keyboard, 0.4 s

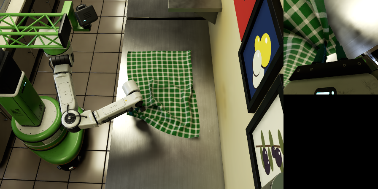R -111 1417 803, 0 100 0, -63 0 -78, 32. Camera 2339, -4 84 54, 100 5 0

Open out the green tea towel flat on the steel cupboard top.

> f5 s1 x7
